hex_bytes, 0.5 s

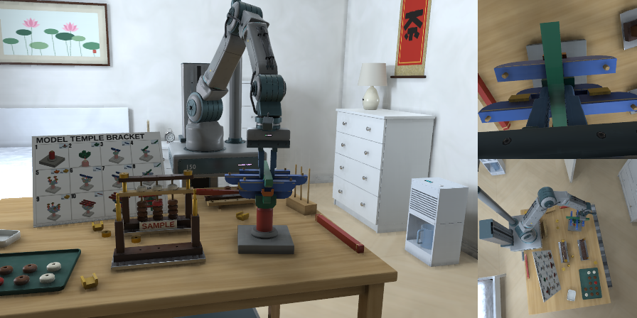R 77 247 1022, 0 100 0, -100 0 0, 17. Base. Camera 1217, 0 20 98, 100 -1 0

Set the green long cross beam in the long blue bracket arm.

8027FB85480281E7E3E93800800800
